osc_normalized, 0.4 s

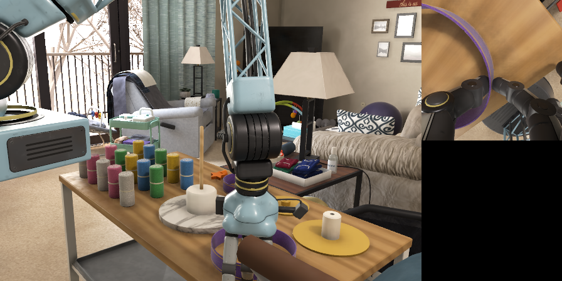R 347 -368 46, 11 6 -99, -86 -50 -12, 0, tips 0 -12 176, 30 95 176, 0 10 178, -30 94 176. Camera -226 -736 473, 75 61 -24, 64 -77 1

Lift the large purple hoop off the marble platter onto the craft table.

[0.000, 0.002, -0.034, 0.000, 0.000, 0.000, 0.99, 0.000, 0.000, 0.000, 0.000, 0.000, 0.000, 0.000, 0.000, 0.000, 0.000, 0.000, 0.000]
